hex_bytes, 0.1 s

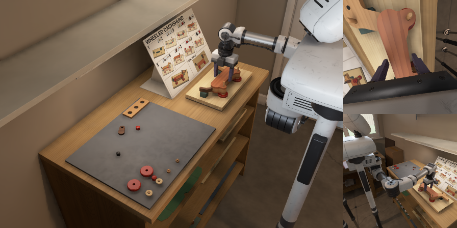R 229 874 1322, 0 100 0, 83 0 -55, 63. Base. Camera 956, -1 64 77, 100 1 0

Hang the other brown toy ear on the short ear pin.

7F87FB7988008008006E7800800800
